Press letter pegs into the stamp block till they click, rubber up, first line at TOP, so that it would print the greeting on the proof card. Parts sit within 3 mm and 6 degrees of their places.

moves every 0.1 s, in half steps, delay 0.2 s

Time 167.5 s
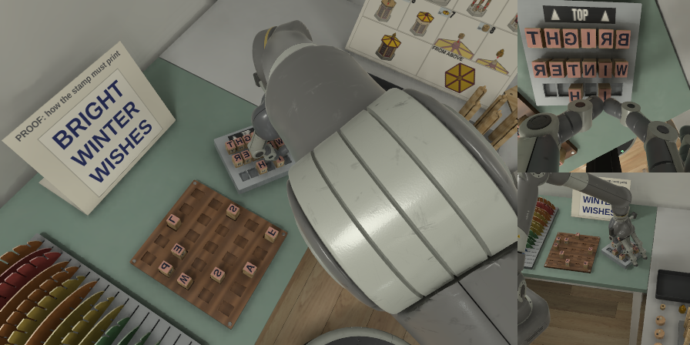C560 R517670360506600503594493535010t500482675i530619662m500515677r470618662e520550274

R438500421498570499500
R437502423498570499500
R438504426498570499500
R451508436500558500500e467526440
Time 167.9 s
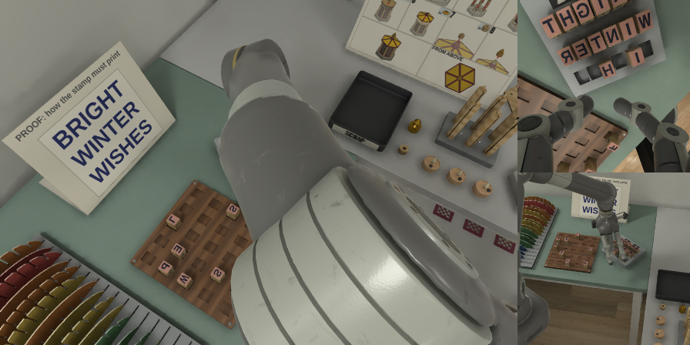C560 R504670345506600499599493486025t500475676i530625657m500523678r470625657e511552258

R467512457500538500500
R484516479498520499500
R495514493
R499512497
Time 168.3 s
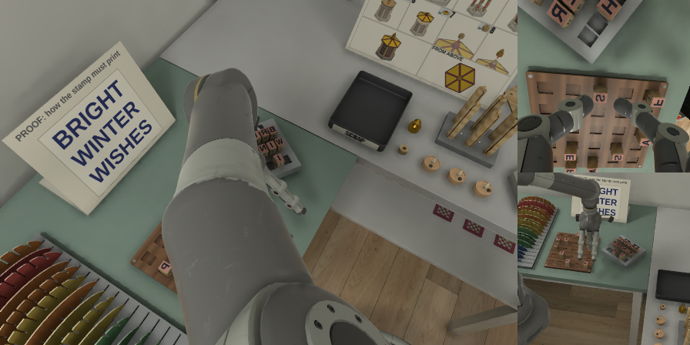C560 R495672333506600497586493450025t500475676i530625657m500523678r470625657e505557249

hold
hold
hold
R501512503
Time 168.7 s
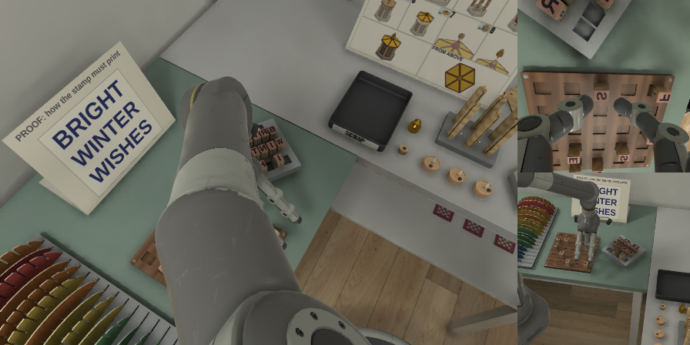C560 R494674332506600496586493449025t500475676i530625657m500523678r470625657e505558249

R500524504
R500524504
R499518502
R500512500
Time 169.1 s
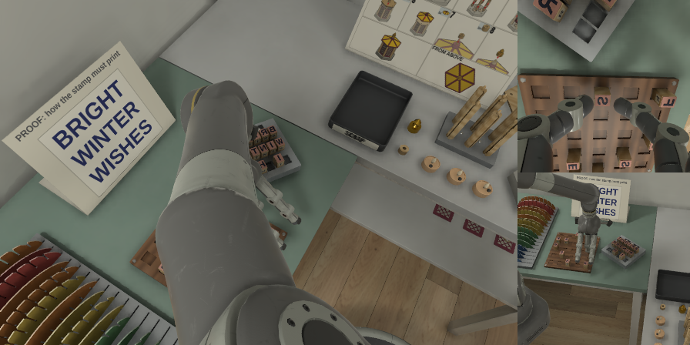C560 R494678333506600496586493449025t500475676i530625657m500523678r470625657e504560251

R500508500t500504500m500496500
Rt500506498i500499501m500492497r500498502
Rt500504500i500499500m500497500r500499500
Rt500505498i500498501m500493497r500498502
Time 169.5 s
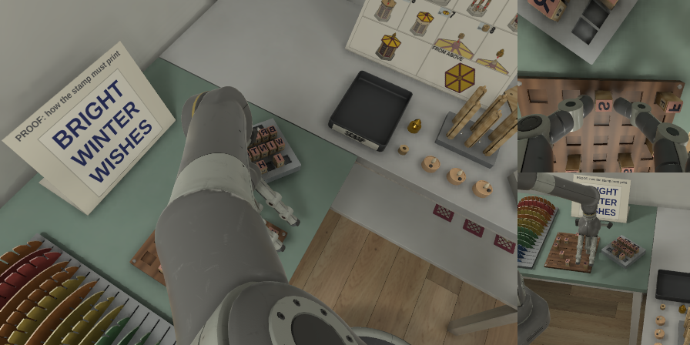C560 R494680333506600496586493449020t500477676i530625657m500520678r470625657e503561251

Rt500509497i500495504m500487496r500495504
Rt500512496i500494505m500481493r500493505
R500498500t500511496i500494505m500483494r500491507
R500490500i500494504m500484494r500492506
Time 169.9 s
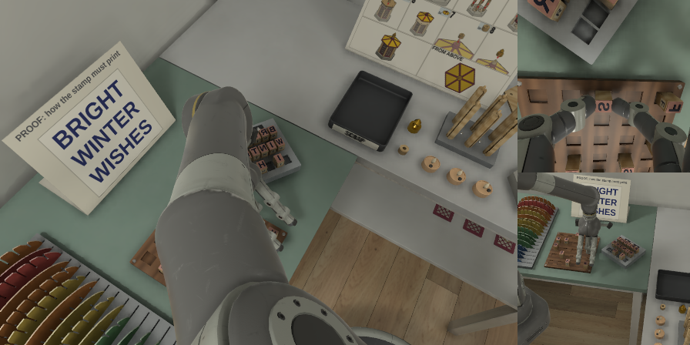C560 R494680333506600496586493449017t500479675i530615665m500518677r470617663e503561251

R502478501t500510497i500496503m500486495r500492505
R502458501t500509497i500496502m500487496r500492505
R502446501500498500500t500508497i500495503m500488496r500492505
R505450504500486500500i500497502m500488496r500492505
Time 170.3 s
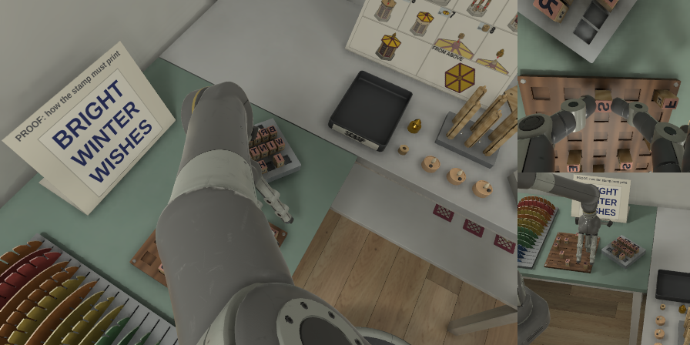C560 R494674333506600496586493449017t500479675i530610669m500519677r470609669e505558250

R508464511500470500500t500507498i500494503m500489496r500492505
R516480523500442500500t500506498m500490497r500494503
R523492531500416500500i500496502m500491497r500496502
R527498535500404500500i500495502
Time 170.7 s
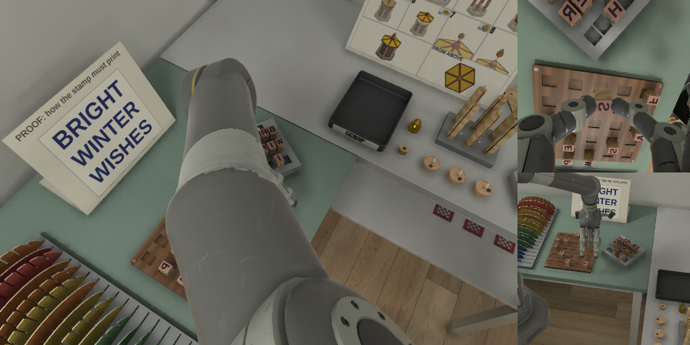C560 R496666336506600498596493472017t500479676i530603673m500519678r470600674e510551251

R529498536500400500500t500505498i500495502m500492497r500497501
R528498538500398500500
R528498538500398500500i500496502
R529500536503400499500r500499500
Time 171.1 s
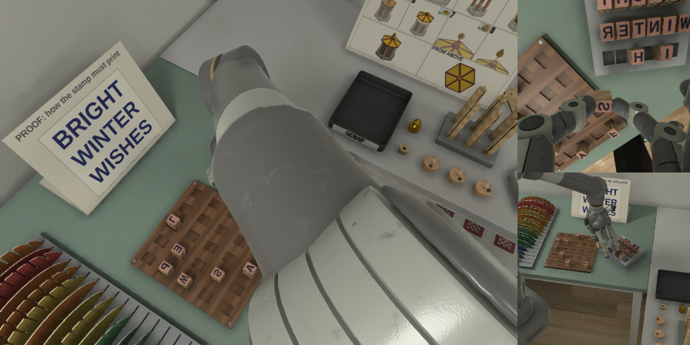C560 R502666344506600503588493546018t500478676i530598675m500519678r470596676e519543261

R530500534506400501500
R530498534508400502500t500506498m500491497r500499500
R531498537508400502500i500499500e557474539
R529500536509402500500t500507498m500490497
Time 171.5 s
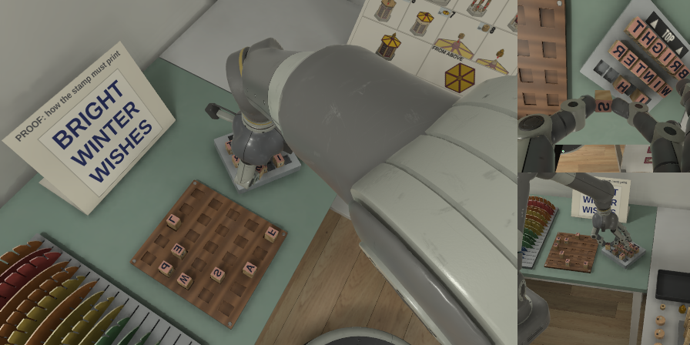C560 R509666353500599511521490597018t500478676i530595676m500519678r470595676e531537270

R525502535512408499500
R519504525510432498500
R513508515505460498500
R504508506503482499500t500505498m500492497
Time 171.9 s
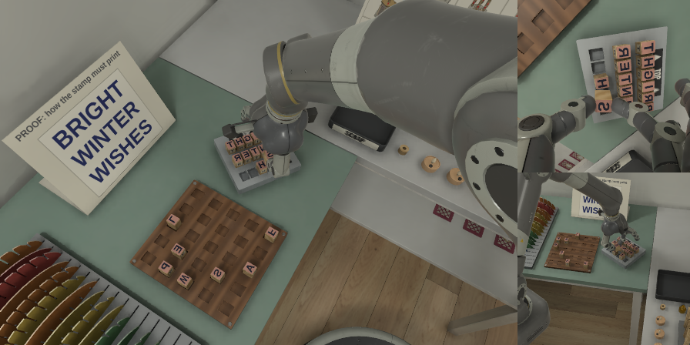C560 R514666359494599515465484592017t500479676i530594676m500519678r470594676e542533278

R502508501
Ri500501500m500493497r500501500
Rt500504499i500502499r500502500
Rt500505498m500492497
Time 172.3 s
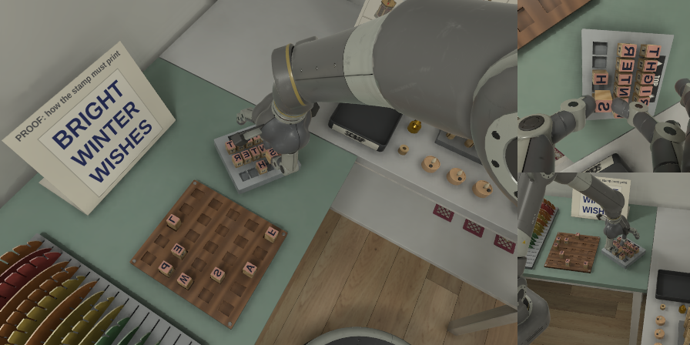C560 R515668360493598516458483589018t500478676i530595676m500519678r470595676e543533280

Rt500507498m500490497
R500502500t500508497i500499500m500488496r500499500
R501510498500498500500i500499501
R499520497r500499500
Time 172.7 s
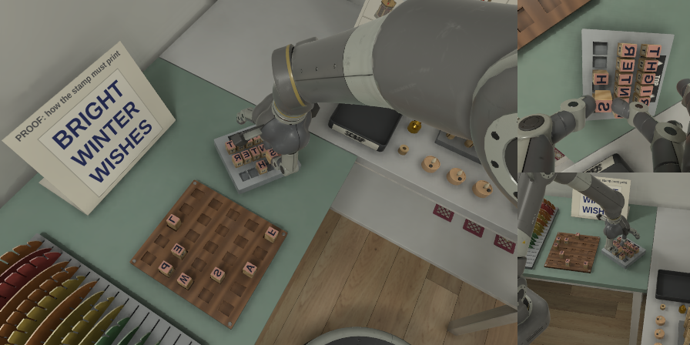C560 R515668360493598516458483589017t500478676i530596675m500519677r470596676e543533280

R501524498r500499500
R500524500
R500518500
R500514500
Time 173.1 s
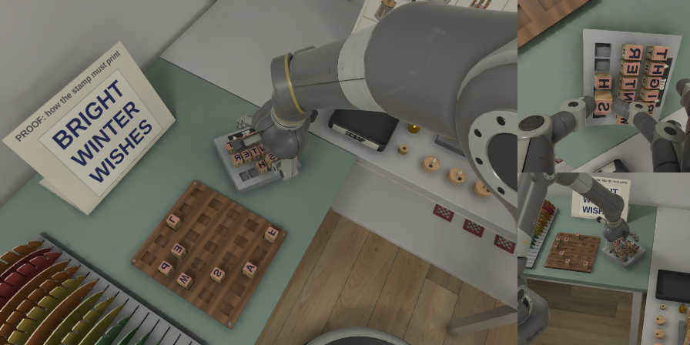C560 R515673360493599516457483589017t500479675i530595676m500519677r470594676e542536282

R500510500
R500510500
R500510500
R500510500
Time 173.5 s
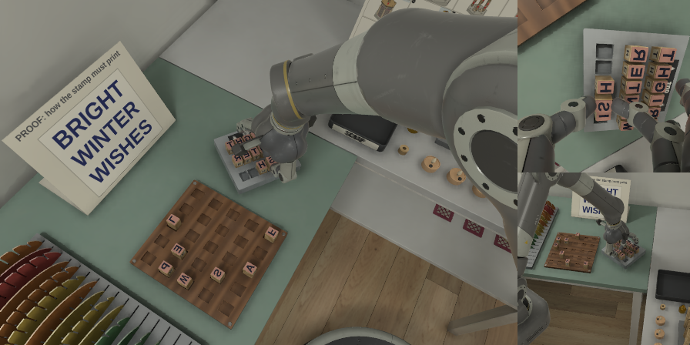C560 R515676360493599516457483589017t500479675i530595676m500519677r470594676e542537283

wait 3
R501502498t500504499m500494498
R501500498t500499500m500499500
R501496498t500498500m500501500
R501490498498500499500t500497500m500502500
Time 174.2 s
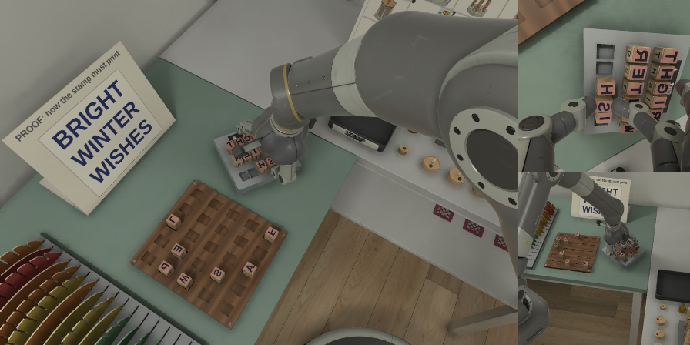C560 R515677360493598516457483589018t500479675i530595676m500520678r470594676e542537284

R498476504489500495500t500497500m500503500
R495466511482500491500
R497476510487500494500t500498500i500510495r500510495
R500492504495500497500t500498500i500517491m500502500r500517491
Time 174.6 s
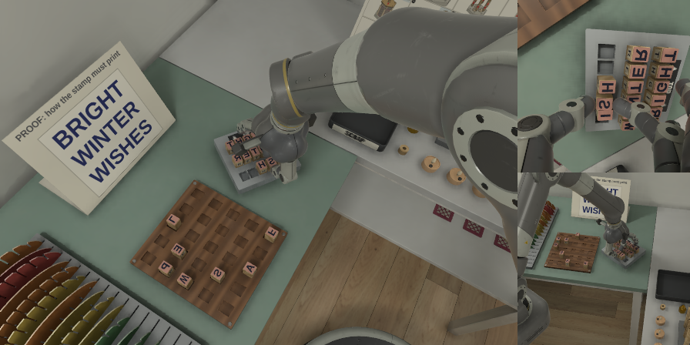C560 R515673360495599511457488589023t500476675i530595676m500522678r470594676e541538284

Ri500519489r500517491
R500500500t500503500i500522484m500496500r500523484
Rt500504500i500515488
Rm500495500
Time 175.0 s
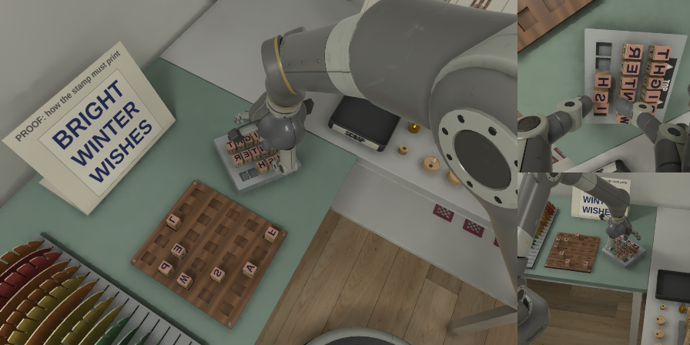C560 R514671361497600506456493590027t500474675i530612667m500524678r470610668e541538284

Rt500504500m500495500
Rt500504500m500495500
Rt500504500m500495500
Rt500504500m500495500
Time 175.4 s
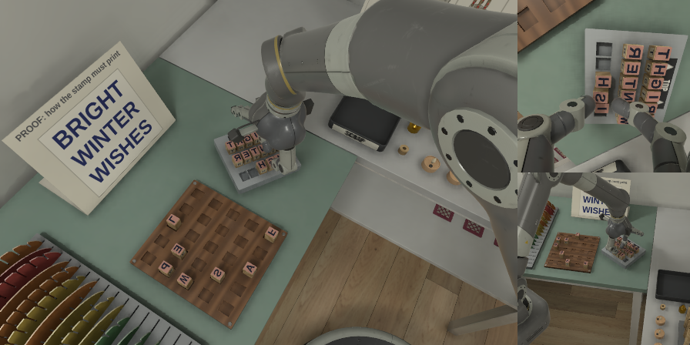C560 R514671361497600507456493590017t500478675i530624657m500518678r470624657e541538284

Rt500504500m500495500
Rt500504500m500495500
Rt500504501m500495500
Rt500504501m500495500
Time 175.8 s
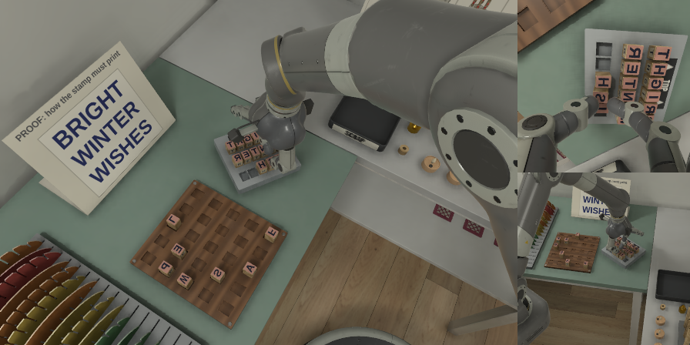C560 R514671361497600507456493590007t500483675i530625657m500513678r470625657e541538284

Rt500504500m500496500
Rt500505500
R500504500t500504499i500499501m500494498r500499501
R500508500t500512495i500495504m500481491r500495505
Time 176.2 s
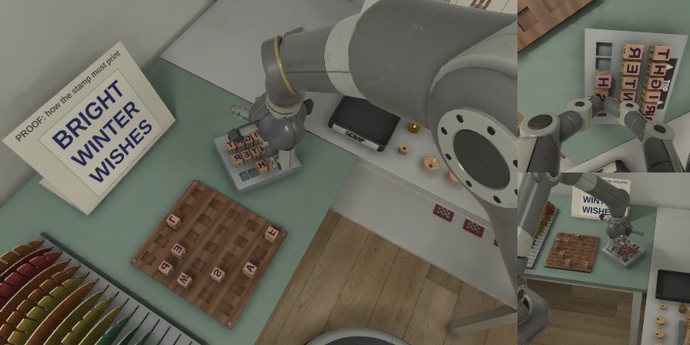C560 R514671361497600507456493590000t500487676i530625657m500508678r470625657e541538284

R500512500t500521489i500493506m500467481r500493506
R499512502t500528484i500493506m500460473r500493506
R499518502i500492506r500492506
R499522502i500492506r500492506
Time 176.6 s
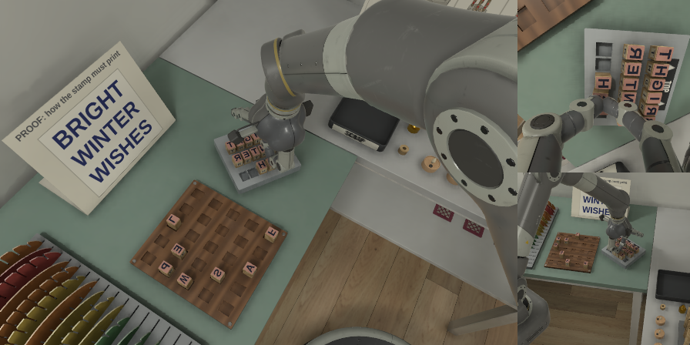C560 R514672361497600507456493590000t500489675i530620661m500506678r470620661e540539285

Rt500526486i500492506r500492506
Ri500492505r500492505
Ri500492505r500492505
Ri500493504r500493504
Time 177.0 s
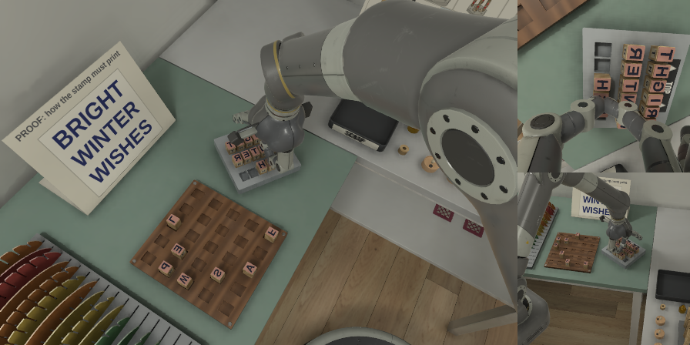C560 R514674361497600507456493590000t500490675i530611668m500506678r470611668e540540286

Rt500525486i500494503m500461474r500494503
R499500497t500516491i500502499m500473483r500502499
R497488496500502500500t500499498i500514491m500497495r500514491
R493482488500514500500t500486501i500518488m500515500r500516489
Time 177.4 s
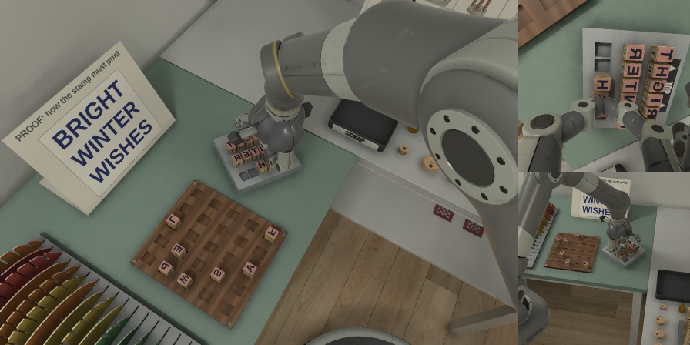C560 R514673361497600506456493590000t500490675i530603673m500506678r470603673e540540286

R484480472500530500500t500486501i500515489m500517501r500514490
R468488451500554500500i500510491r500510491
R455496432500576500500r500507494
R451500423500586500500
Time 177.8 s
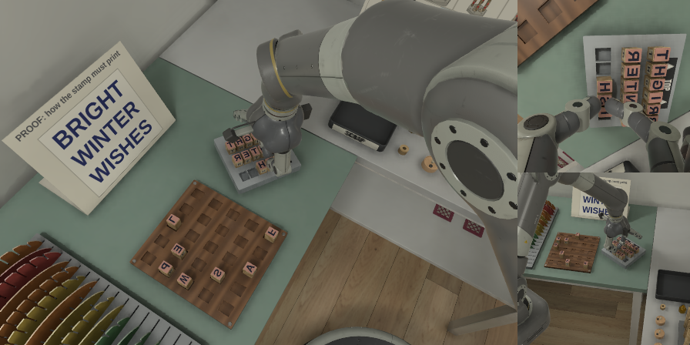C560 R512670357498600507473493596016t500479675i530620661m500518677r470619662e536537279

R450500420500588500500e439508419
R450500420500590500500r500505496
R448500419498590499500i500501500
R448500419498592499500
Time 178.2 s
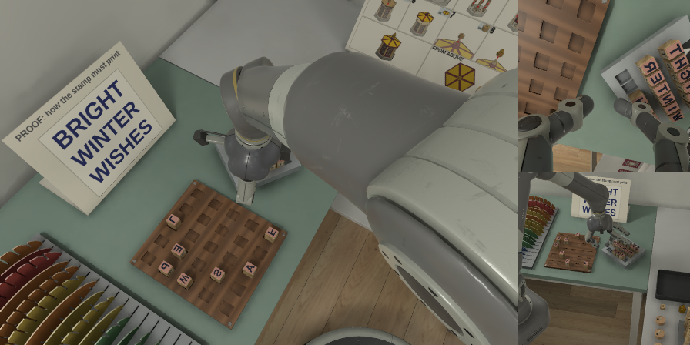C560 R501670340502600507537493593025t500475676i530624657m500523678r470621660e524538261

R447502417500596500500r500501499
R444502413500598500500
R444500413498598499500
R443500415498598499500
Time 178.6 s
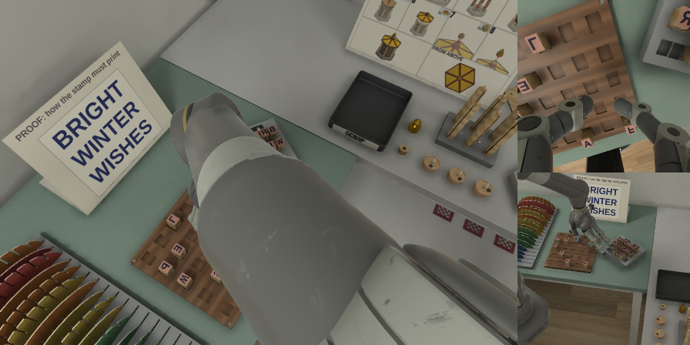C560 R489670321505600504590494544025t500475676i530625656m500523678r470625657e514543243

R445504416498598499500
R451508423500588500500
R466512446500562500500e481536447
R482514469498536499500
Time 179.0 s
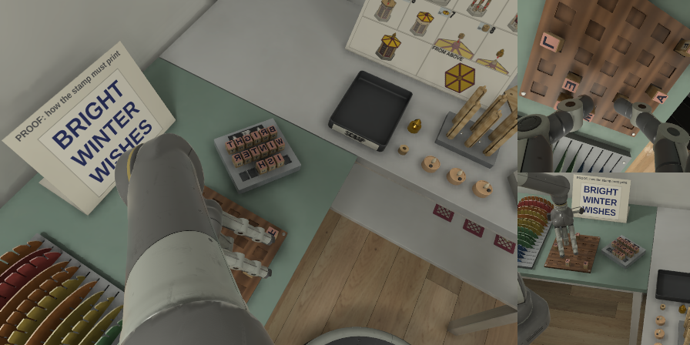C560 R477670302506600498595493471025t500475676i530625657m500523678r470625657e508551225

R493514488497516501500
R498512499
R502508501
R500502500500498500500
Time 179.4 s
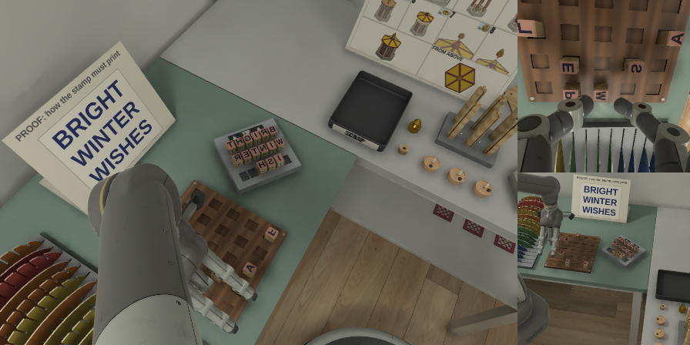C560 R473673296506600496585493448025t500475676i530625657m500523678r470625657e506555221

hold
hold
R499514502500498500500
R497526501
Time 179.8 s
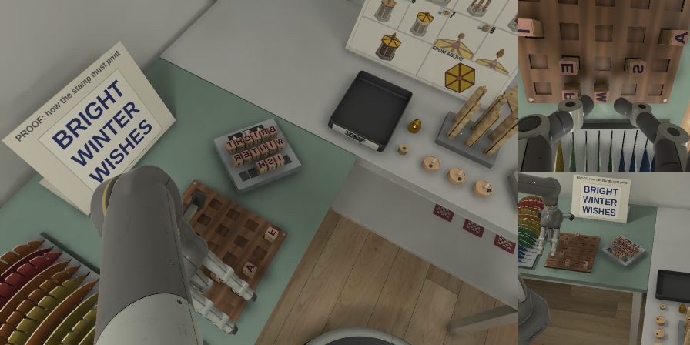C560 R473674296506600496585493448025t500475676i530625657m500523678r470625657e506555221

R497524501
R499518502
R502512501
R502508501t500504500m500496500
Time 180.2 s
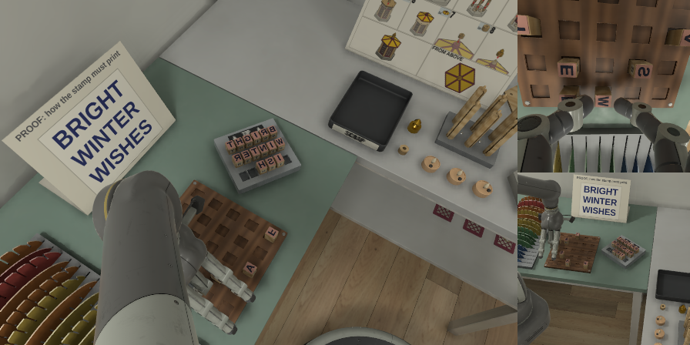C560 R472678296506600496586493449025t500475676i530625657m500523678r470625657e504558222

Rt500503499i500499501m500495499r500499501
Rt500511496i500496503m500483494r500496504
Rt500502499i500499500m500497499r500499500
Rt500508498i500498502m500488496r500497502
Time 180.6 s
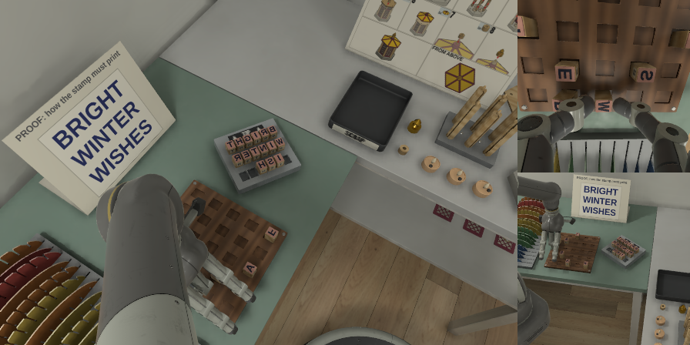C560 R473680297506600496586493449019t500478675i530624658m500519677r470624657e503559223

Rt500514495i500492506m500480492r500495504
R500498500t500516494i500492506m500476490r500494505
R500490500i500492506m500478491r500494504
R500478500t500513495i500492505m500480492r500495503
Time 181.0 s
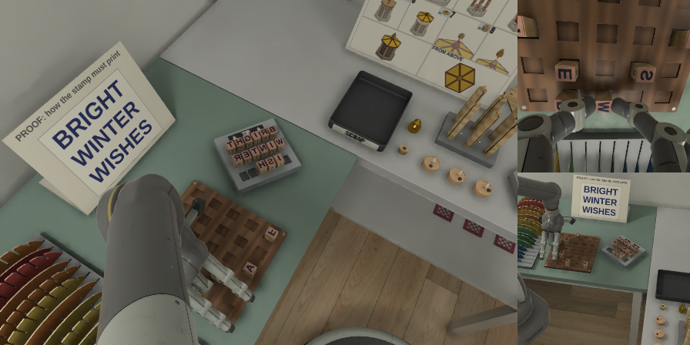C560 R473680296506600496586493449017t500479675i530619662m500518677r470616665e503559223

R501458498t500512496i500492505m500481493r500496503
R502444501500498500500i500492505m500482493r500493505
R508450511500488500500t500511496i500492505m500483493r500492505
R519466525500472500500i500492505m500484494r500498501
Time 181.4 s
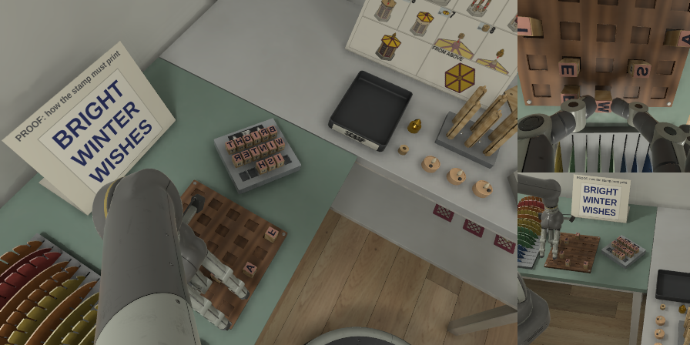C560 R472673296506600496586493449016t500479675i530609668m500518677r470611668e507554221

R536480551500450500500t500510496i500492505
R551490569501428498500t500510497i500491504m500485495r500499500
R560496578501418498500
R563498581500414500500t500509497m500486495r500495503
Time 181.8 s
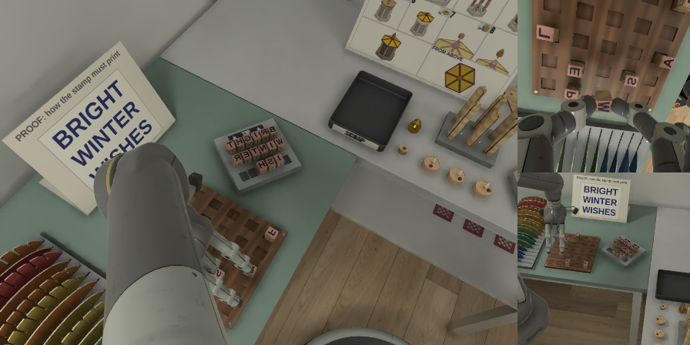C560 R478666304506600499597494477017t500479675i530600674m500519677r470607671e511546230

R563500581500412500500i500499501r500495502
R562500583500412500500t500508497m500487495r500496502
R561498581500412500500t500507498m500488496
R563498581502412501500m500489496r500496502
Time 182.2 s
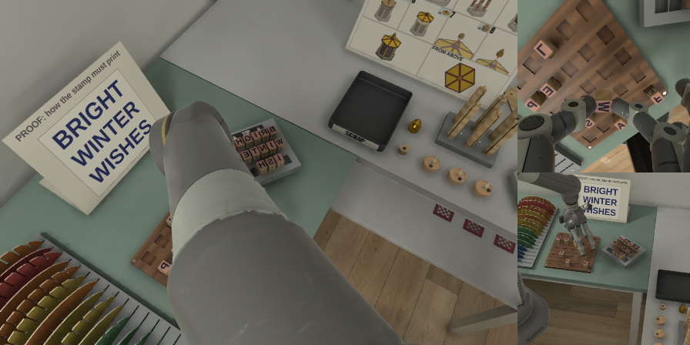C560 R492666322506600503590493542017t500479675i530595676m500519678r470600674e519539248

R563498581504412502500
R563500581504414500500t500507498m500490497r500497501
R563500581507414499500t500506498m500491497r500498501
R563500581509414500500r500498500
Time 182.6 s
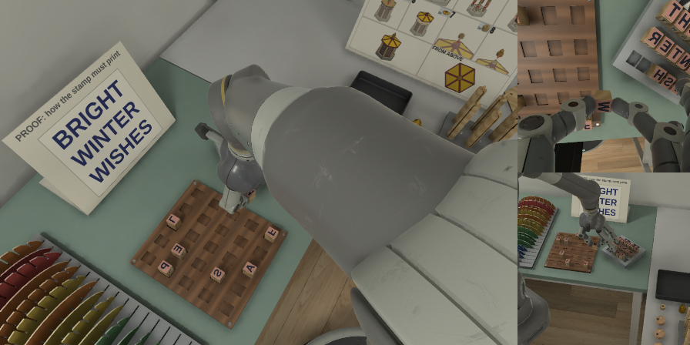C560 R506666341502600507544493590017t500478676i530595676m500519678r470597676e530535265

R562498579511414501500m500491497e563488562
R558500573511420501500t500505498m500492497e562492559
R543504554509442500500e550498544
R526508533506466501500e531502528
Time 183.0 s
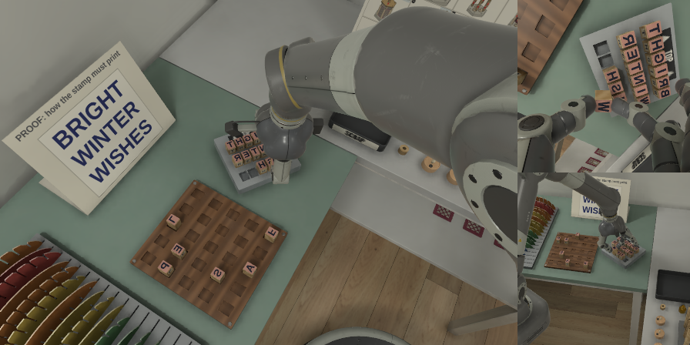C560 R519666358496599513479486597018t500478676i530595676m500519678r470594676e544532279

R511508514504484500500
R503508504
Rt500506498m500491497
Rt500507498m500490497
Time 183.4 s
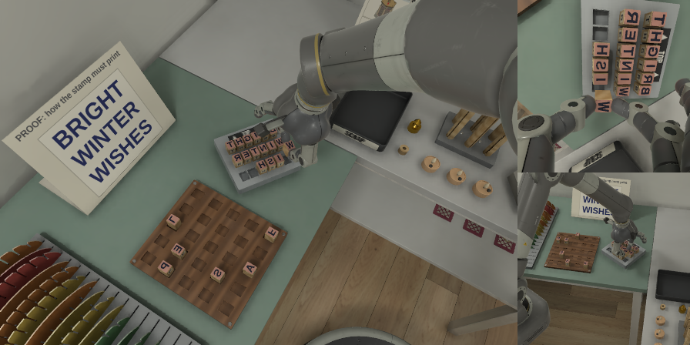C560 R524668365492598516457482589018t500478675i530595676m500519678r470594676e548533283

hold
hold
R499508497
R500518496
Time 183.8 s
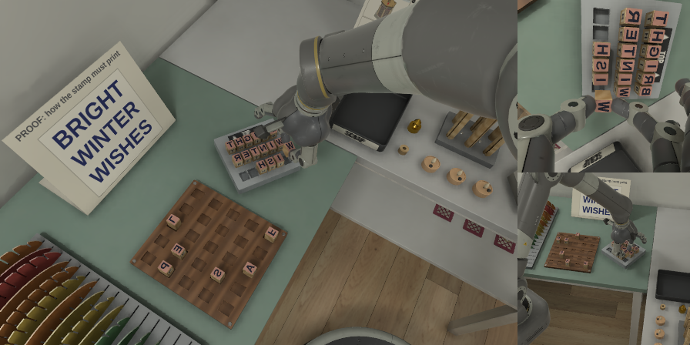C560 R524668365493598516457482589017t500479675i530595676m500519678r470594676e548533283

R501524498t500505498m500491497
R500524500m500492497
R500520500r500501500
R500514500i500501499r500502500
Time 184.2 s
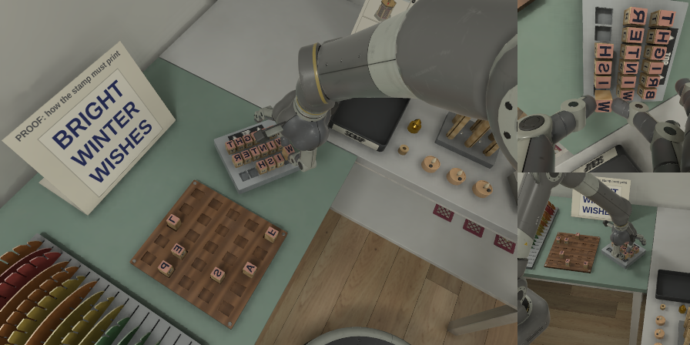C560 R524672364493598516457482589018t500479676i530595676m500519678r470594676e547535285

R500510500r500501500
R500510500t500506498m500491497
R500510500i500499500
R500510500r500499500
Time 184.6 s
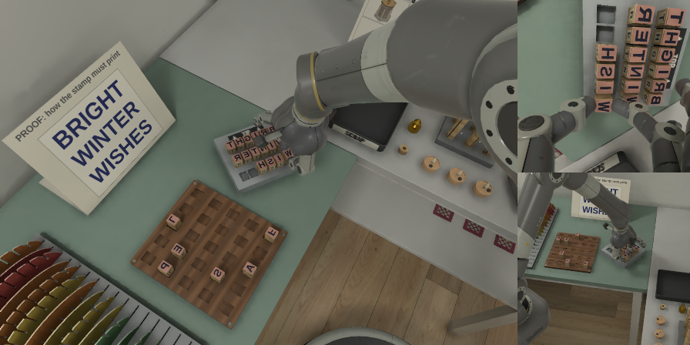C560 R524676364493598516457482589018t500478675i530595676m500519678r470595676e546536287

hold
hold
Rt500506498m500490497
hold
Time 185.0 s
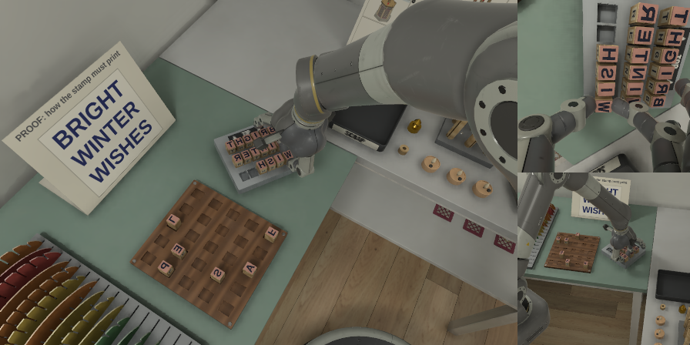C560 R524676364493598516457482589018t500479675i530594676m500519678r470594676e546537287

Rt500505499m500492498
R501502498t500502499m500497499
R501500498t500499500m500501500
R501496498t500498500m500502500
R500488500497500501500t500496500m500503500
R497476505488500497500t500496500
R497466510482500491500i500507497m500503500r500507497
R497478507486500493500i500519490r500516492
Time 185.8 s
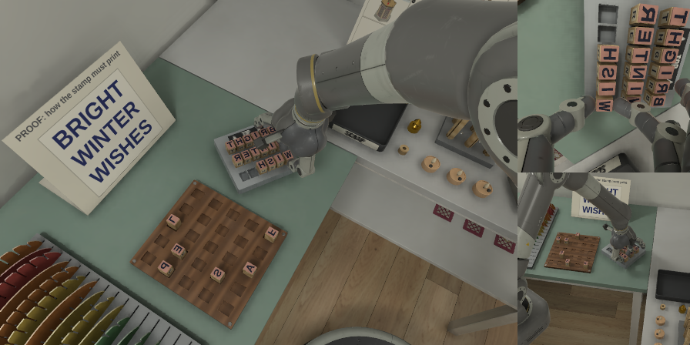C560 R524675364493599514458484589023t500476675i530594676m500522678r470594676e546537287

R499492502i500518490r500517491
Rt500499500i500516490r500516490
Rt500503500i500516488m500496500r500518487
Rt500504500m500495500
